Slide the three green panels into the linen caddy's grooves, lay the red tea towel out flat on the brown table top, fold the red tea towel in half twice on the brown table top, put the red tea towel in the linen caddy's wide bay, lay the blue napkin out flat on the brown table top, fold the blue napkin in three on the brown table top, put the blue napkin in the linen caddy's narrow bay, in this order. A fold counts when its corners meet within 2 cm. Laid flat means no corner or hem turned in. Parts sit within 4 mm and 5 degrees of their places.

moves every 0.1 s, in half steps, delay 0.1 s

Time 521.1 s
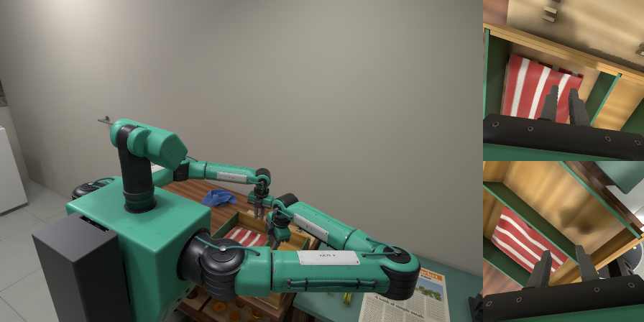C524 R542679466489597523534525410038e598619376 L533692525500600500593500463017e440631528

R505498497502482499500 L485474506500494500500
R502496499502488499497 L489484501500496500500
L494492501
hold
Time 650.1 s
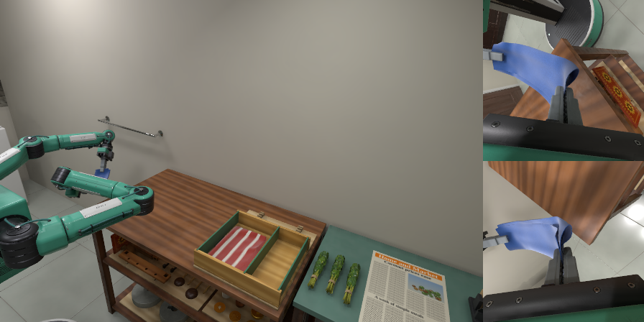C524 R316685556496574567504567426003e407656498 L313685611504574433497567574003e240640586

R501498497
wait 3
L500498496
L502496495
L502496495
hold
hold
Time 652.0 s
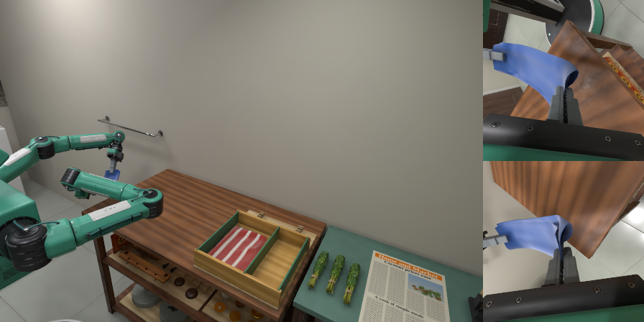C524 R331685554499574567501567426003e420656492 L330685608501574433499567574003e257640586

B521457477
B523452475
B525448473
B526444471
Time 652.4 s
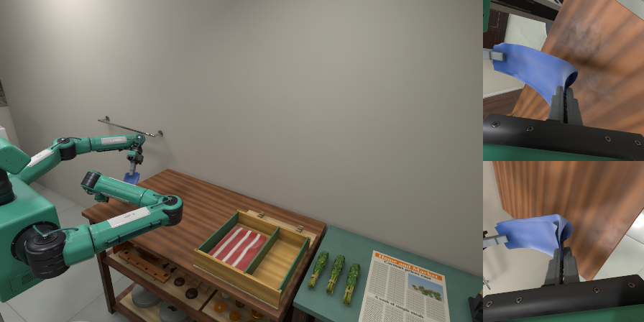C524 R359685548503574567496567426003e444656481 L361685602497574433504567574003e287640586

B528441469
B529438468
B530436467
B531434466
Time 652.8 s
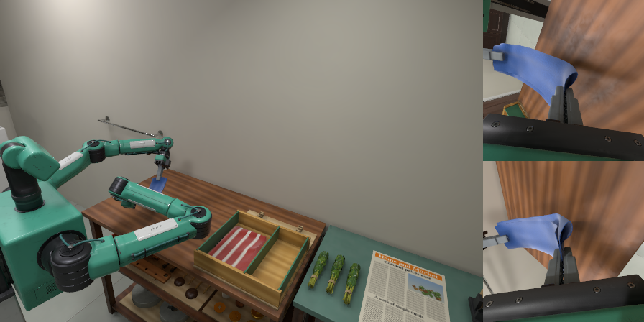C524 R396685538509574567489567427003e474656463 L403685591491574434511567573003e327640581

B532434465
B531433465
B531433465
L497496495502500499500 B532433465
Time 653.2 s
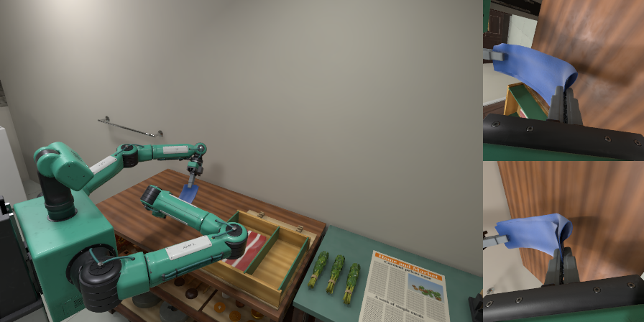C524 R436685522516574565482567428003e506656439 L449685574484574435518567572003e372640572

B531434465
L499498498 B530435466
B529438468
B529440469
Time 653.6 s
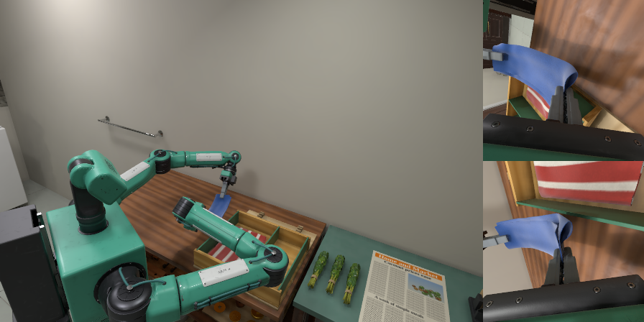C524 R475685501523574563475567430003e536656412 L493685552477575437526567570003e416640558

B527444471
B525447472
B524451474
B522455477
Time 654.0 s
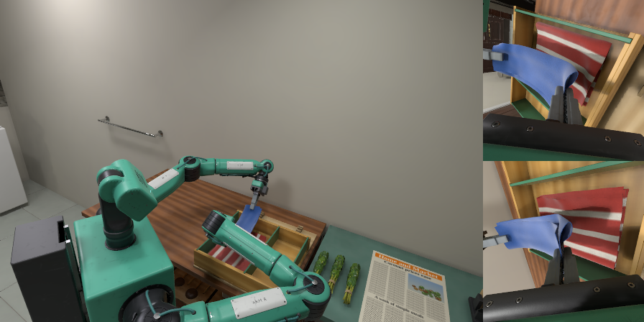C524 R506685481528574561469567433003e559656387 L529685530472575440532567567003e452640543

B520460479
B517465482
B514470484
B512475487
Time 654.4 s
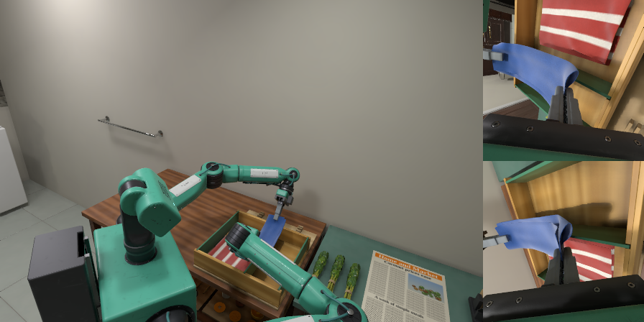C524 R528685464532574559464567435003e575656367 L554685512468575442536567565003e478640530

B509481490
B506487494
B503494497
hold
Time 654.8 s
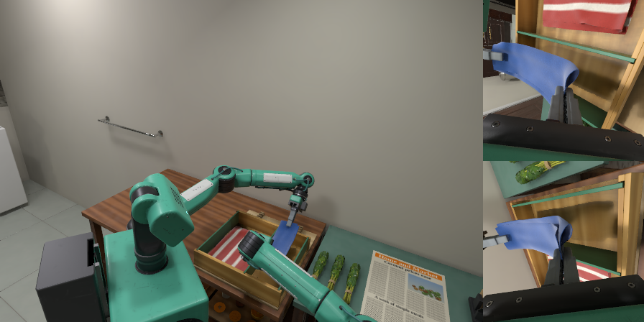C524 R538685456534574558462567436003e581656357 L565685502466575443538567564003e490640523

hold
hold
hold
hold
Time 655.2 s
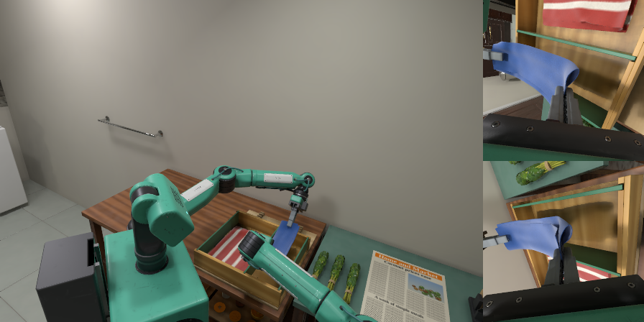C524 R538685456534574558462567436003e582656357 L565685502467575442538567564003e491640522

R499500498 L498500497
R499504498 L496504498
R498510497497500502500 L499510498502500499500
R498516497495500503500 L501516497505498497500
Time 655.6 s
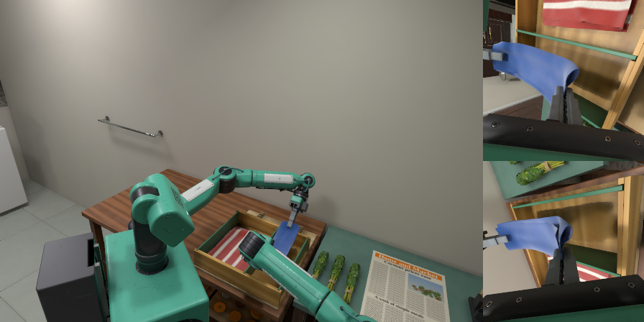C524 R538686456534574558462567436003e582656357 L565685502466575443538567564003e491640522

R499522498493500504500 L501522497507498496500
R501526497493500504500 L501526497509500495500
R501530497493500504500 L502530496509500495500
R502532496491500505500 L502530496509500495500
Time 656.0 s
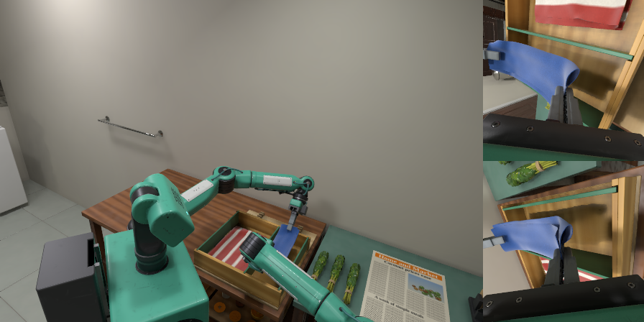C524 R538690456532578554461563433003e582658357 L566690502469578446539563567003e490641523

R501532497492500507500 L501530497509500495500
R499530498494500506500 L501530497509500495500
R499530498493500504500 L499530498509500495500
R498528497491500505500 L499528498509500495500
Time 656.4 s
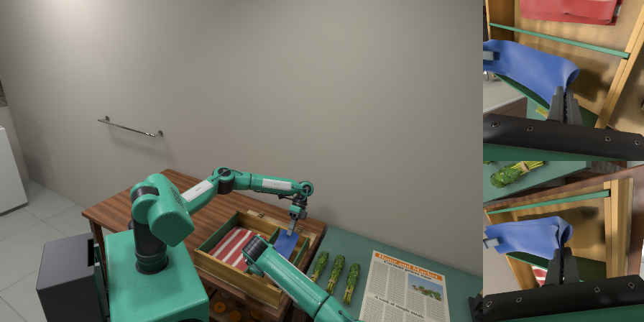C524 R539697456529582550459558430003e581662357 L566697502471582451541557571003e489643524

R498528497490500506500 L499526498509500495500
R498528497490500506500 L499526498509500492500
R499526498490500506500 L499526498511500491500
R499524498490500506500 L499524498512500493500
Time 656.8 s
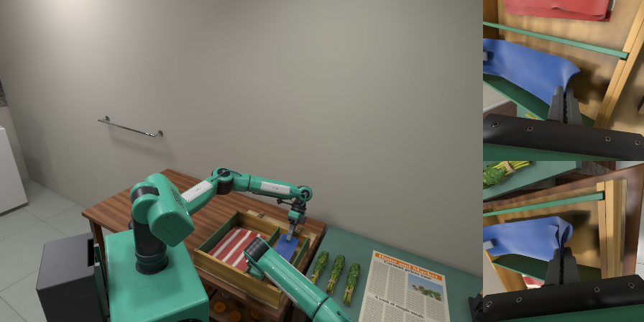C524 R539704455526586544457551426003e581664358 L566704502474586456543551574003e488644525

R498524497490500506500 L499524498512500493500
R498524497490500506500 L499524498512500493500
R498524497489500509500 L500522500512500493500e502496499
R497522495489500509500 L500520500512500493500
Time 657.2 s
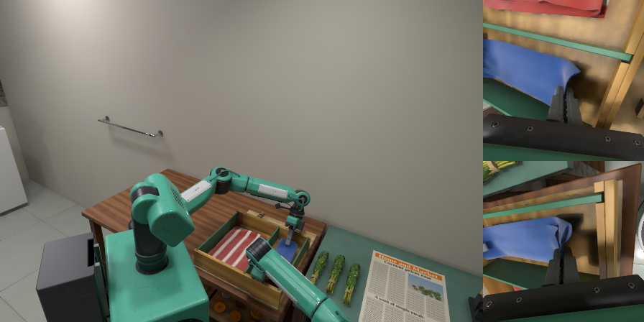C524 R539710456522590538455544422003e580667360 L566709501478590463545543578003e486644526

R497520495488500507500 L502518499511500491500
R497518495490500506500 L501516502512500493500
R497514495491500505500 L499512503510500494500
R497510495493500504500 L501510502507500496500
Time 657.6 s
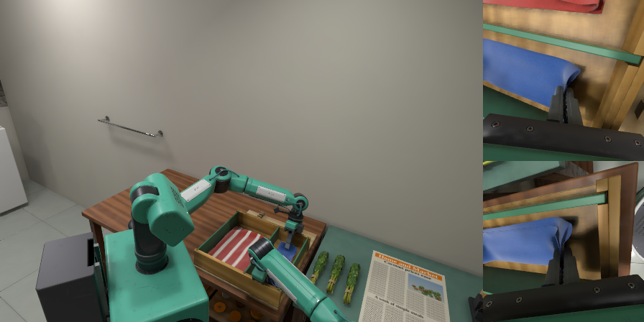C524 R539714456518593531453536419003e580668361 L566714501482594470547535581003e485643527

R498508497495500503500 L501508502505500497500
R498506497495500503500 L500508500
hold
hold
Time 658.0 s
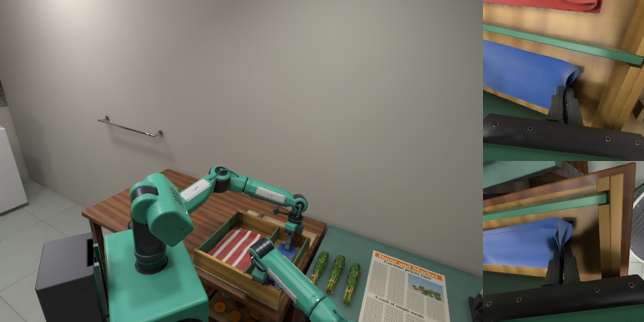C524 R538716455516595528452532418004e579669362 L567715502484595473548532582003e485643527

hold
R500502496497500502515 L501506502505500497514
R498504492491500505506 L502506503509500495506
R496502493486500508500 L502502503513500490500
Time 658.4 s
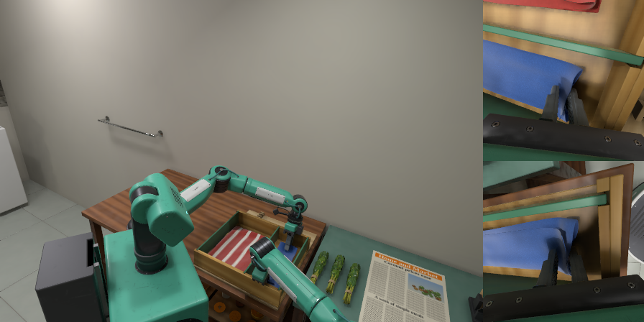C524 R538716455515596526452530417019e579669362 L567716502485596475548529583017e485643527

R493498492483500510495 L500496504518500487496
R493496492479500512500 L500496504523500487500
R495498491476500514507 L504498502524500486508
R497498490476500514500 L505498504526500485500
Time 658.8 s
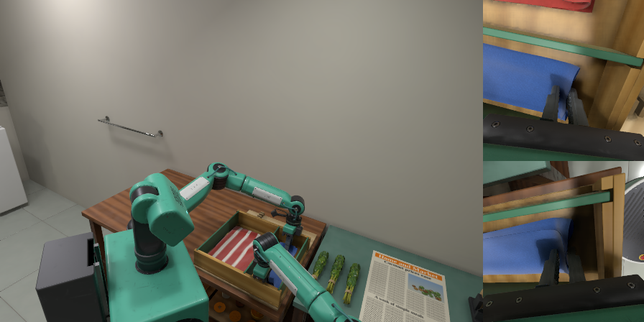C524 R537716454507599512450514414021e578668365 L567716504493599488550514586020e483639528

R497496490478500515507 L503496505524500486507
R493496492482500513500 L502494503519500489500e500478496
R494496494486500508504 L501496502514500492505
R498498497493500504500
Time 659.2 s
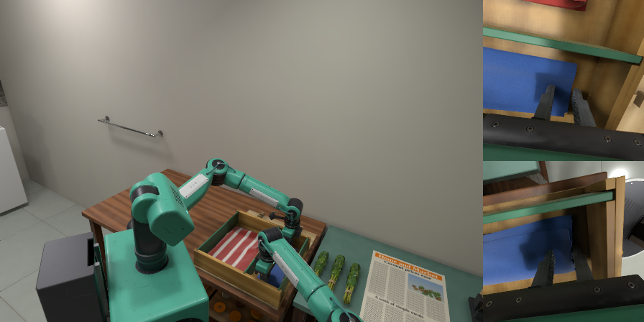C524 R537716452497600497450496414032e577668370 L568716505502600504551495586032e481634528

L499498498503500498500
R499498498500500500500
hold
L499498498
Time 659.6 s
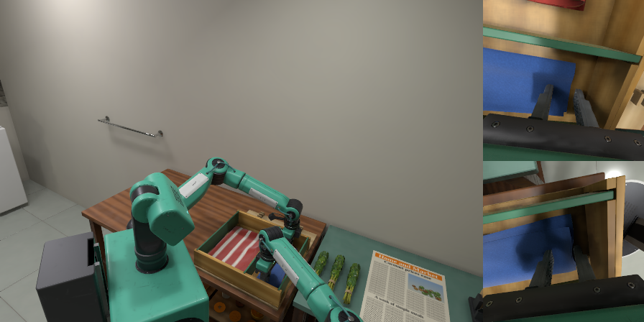C524 R536716452496600494450493414032e576667371 L568716505504600507550493586032e481633528

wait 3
R500498496
hold
hold
R501500497
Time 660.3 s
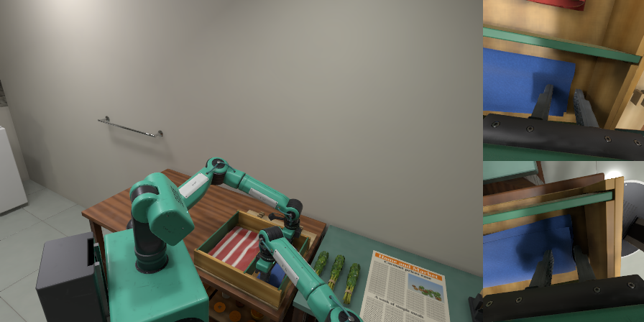C524 R537716452496600494450493414032e576667370 L568716505504600506550493586032e481633528

hold
hold
hold
R498494497 L499494498
R498488497 L499488498
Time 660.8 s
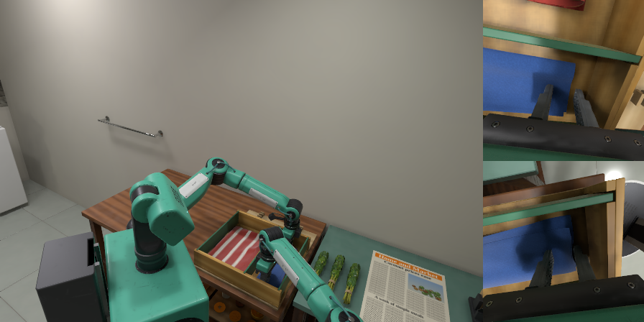C524 R537716452496600494450493414032e576667370 L568716505504600506550493586032e481633528

R499480498 L498480497
R499474498 L498472497
R498464497 L499464498
R498456497 L499456498
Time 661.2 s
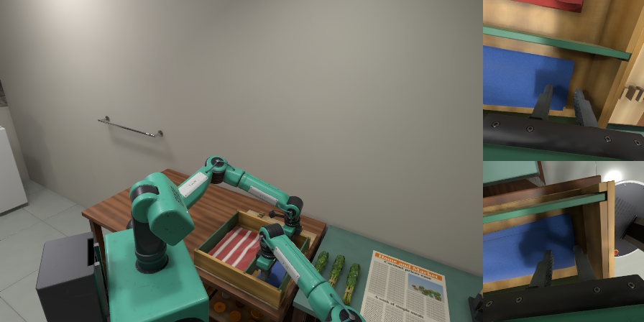C524 R537712452496600494450493414032e577665371 L568712505504600507550493586032e481631528

R499450498 L499448498
R501446497500500500506e502460503 L499444498500500500506
R500444496 L501444497e498478492
R499442498502500499521e502448499 L498442497498500501520e503484494
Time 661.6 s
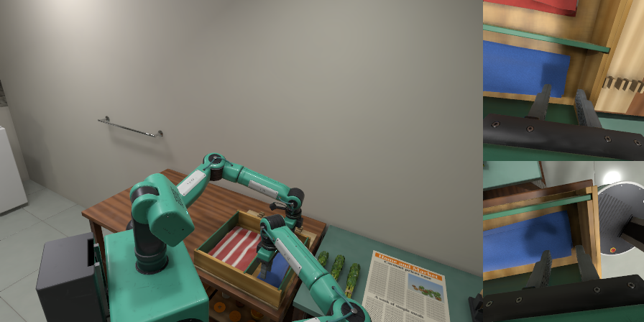C524 R537701452496600494450493414038e577659371 L568701505504600506550493586038e479628528

R499442498503500498500 L497440495497500502500e501478493
R499446498505500497518 L497446495495500503518
R499450498505500497500 L500448496495500503500
R499454498505500497511 L501452497495500503511
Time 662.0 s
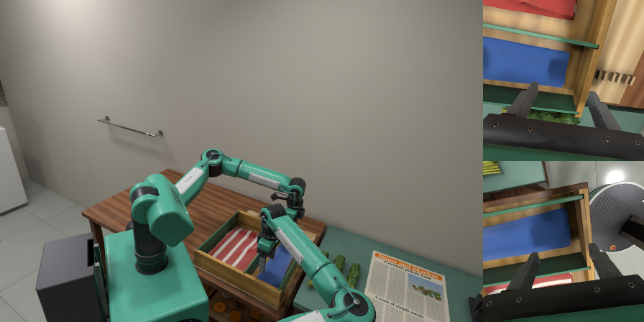C524 R537690452498600497450497414076e577650371 L568690505502600503550496586076e477623526

R499460498e498466497 L498460497
R499468498503500498503 L498470497498500504503
R499478498e500476496 L498478497
R501488497502500499500 L501486497
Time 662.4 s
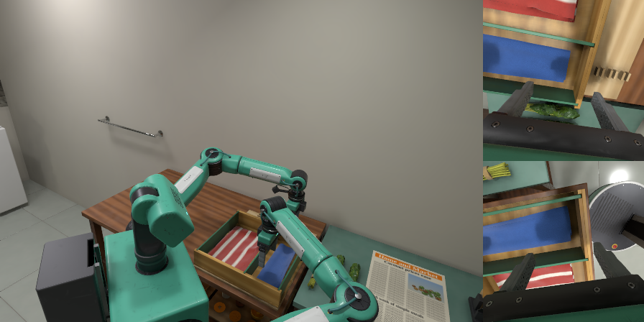C524 R537682452500600500450500414090e577643370 L568682505500600500551500586090e477620526

R501494497
L498498497
hold
hold
R499496494 L492496498
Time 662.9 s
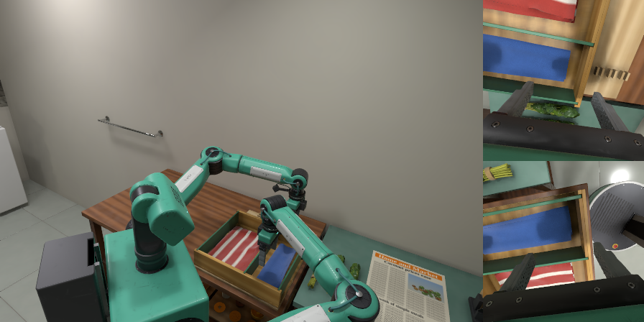C524 R537681452500600500450500414090e577641370 L568681505500600501551500586090e477619525

R500496488 L483496498
R501496481 L468496500
R501496474500500500503 L453494502500500500506
R503494464 L436492504
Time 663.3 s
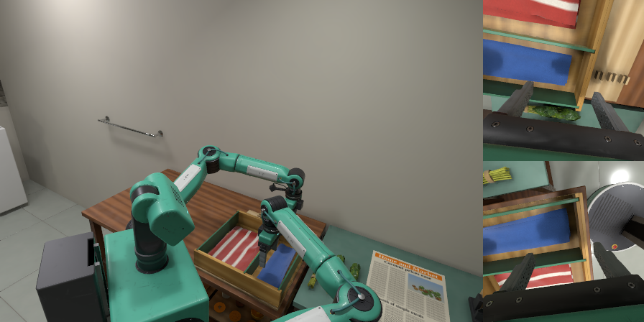C524 R537681450500600500450500414090e577641368 L564681505500600501551499586091e474619527

R505492456 L421490506
R507490448 L409486506
R507490443500500500503 L402484505e416500527
R505490444e509484447 L400486506
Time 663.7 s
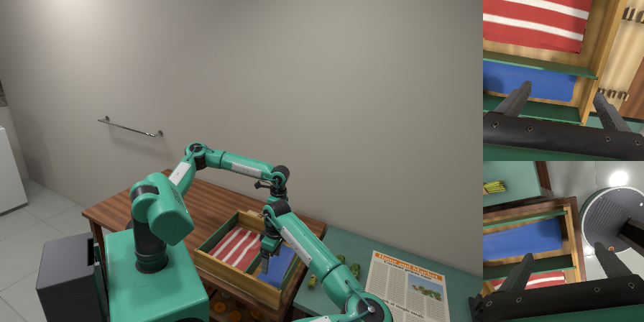C524 R539679440500600500450500414096e580641360 L546679507501600501551499586096e460619534

R505490444e507466443 L399488504498498501505
R506488446 L400486506
R505490444500500500504 L400486506
R507492443 L398490507
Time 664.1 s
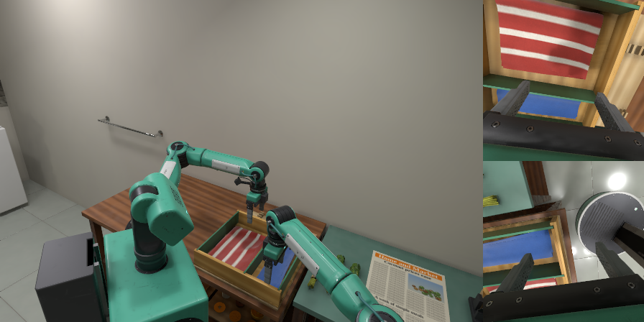C524 R540678429500600500450500413100e582636349 L525676508501600500550500587101e439620539

R508490445 L400488506
R506490446 L398486507
R507490443498500501503 L397486508
R507490443 L397486505501500502505
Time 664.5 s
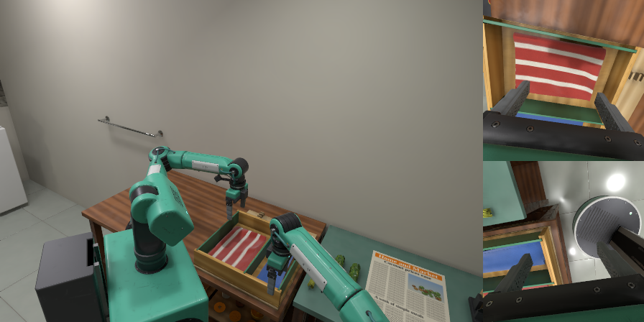C524 R542676418500600501450501413103e583637337 L504674510501600500550500587101e419628541

R507490443e497496442 L397486505501502502504
R505490444 L400486506
R506490446500500500504 L399488509
R508490445 L399488509
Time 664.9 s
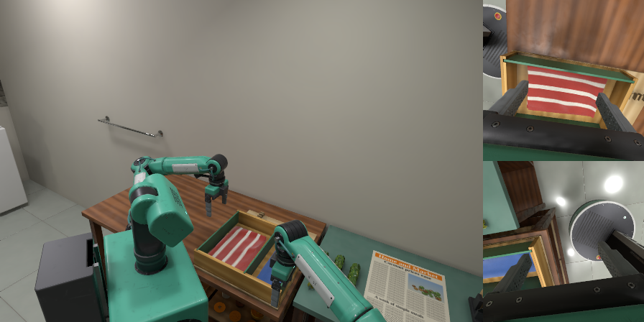C524 R543674406500600500450500413107e583636325 L482672511501600500551499586105e399641540

R507492448 L404488509499500503504
R503494461 L433490503
R502496478 L463494500
R503498489e498502497 L479496500e483498491
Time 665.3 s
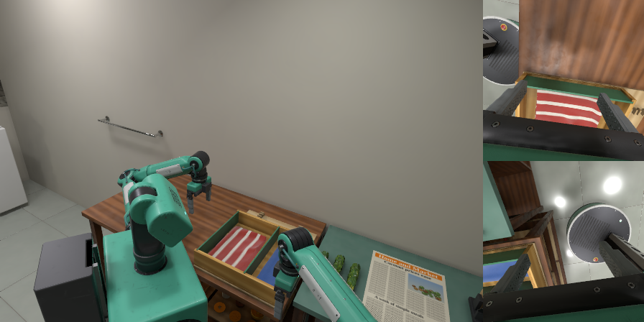C524 R544672397500600501450500413107e581637314 L465670513501600500551499586109e385655535

R503498489 L480496502
R499498487e497502495 L478498501e478494490
R498498485 L478496498
R499496487 L480494497
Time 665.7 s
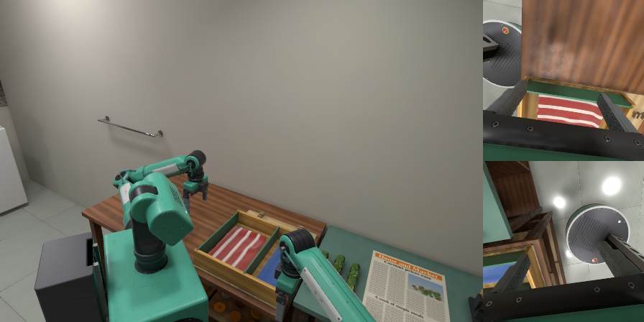C524 R545672395500600500450500413107e581638312 L461670513500600500551500586109e381656533

R502496487 L481494499
R502498487 L479496500
R501496481 L469494502
R502496476 L457492501
